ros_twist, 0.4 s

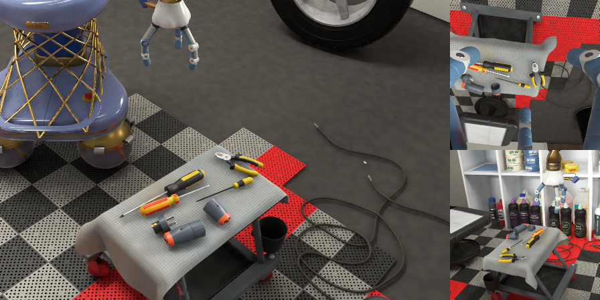R 372 390 615, 6 5 -100, -31 95 3, 110, tips 0 -65 147, 53 31 147, -53 31 147. Camera 1536 382 1346, -74 10 -66, 7 99 8

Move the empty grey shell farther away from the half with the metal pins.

twist: {linear: {x: 0.145, y: 0.055, z: 0.009}, angular: {x: 0.05, y: -0.36, z: 1.20}}
gripper: {position: 0.079}
thumb: {thumb_x: 0.000, thumb_y: 0.027, thumb_z: 0.000}
index: {index_x: -0.030, index_y: -0.019, index_z: 0.000}
middle: {middle_x: 0.030, middle_y: -0.019, middle_z: 0.000}
